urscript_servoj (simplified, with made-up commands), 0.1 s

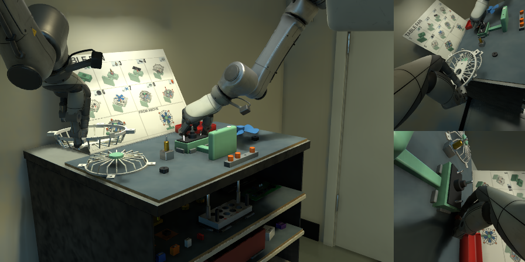R joints 74 34 -125 77 -26 -21 94, 685 -83 15, 46 -19 -87, 38 93 0, 0, tips 18 41 122, 18 66 123, 7 47 76, -11 43 68. L joints 71 84 -120 112 -11 -6 91, 521 345 132, 0 0 -100, -77 64 0, 7, tips 16 -33 134, 17 -66 135, 7 -48 67, -11 -47 60. Torso joints 835. Camera -245 675 346, 75 -62 -25, -64 -77 -2
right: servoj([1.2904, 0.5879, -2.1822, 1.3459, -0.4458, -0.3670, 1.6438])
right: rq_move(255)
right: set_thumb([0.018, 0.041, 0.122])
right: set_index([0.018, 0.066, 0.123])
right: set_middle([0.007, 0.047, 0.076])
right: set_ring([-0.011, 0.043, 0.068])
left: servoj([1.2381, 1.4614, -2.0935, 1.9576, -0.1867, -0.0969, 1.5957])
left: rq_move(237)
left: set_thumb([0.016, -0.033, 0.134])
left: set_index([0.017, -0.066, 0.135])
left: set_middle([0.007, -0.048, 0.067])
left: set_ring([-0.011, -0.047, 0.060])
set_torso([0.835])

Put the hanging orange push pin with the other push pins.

right: servoj([1.3142, 0.5930, -2.2002, 1.3803, -0.4196, -0.3969, 1.6382])
right: set_thumb([0.018, 0.046, 0.120])
right: set_index([0.019, 0.062, 0.122])
right: set_middle([0.007, 0.047, 0.074])
right: set_ring([-0.011, 0.043, 0.066])
left: servoj([1.2348, 1.4631, -2.0898, 1.9581, -0.1881, -0.0962, 1.5956])
left: rq_move(255)
left: set_thumb([0.018, -0.053, 0.128])
left: set_index([0.020, -0.046, 0.128])
